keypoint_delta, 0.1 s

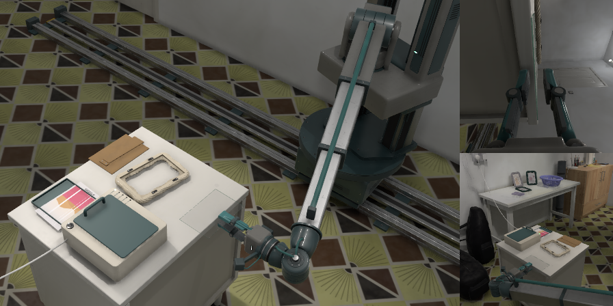R 47 1126 992, -78 0 62, 0 -100 0, 20. Base. Camera 1128, 4 66 75, 100 -5 0

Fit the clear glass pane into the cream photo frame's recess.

R500500500501480500501520500
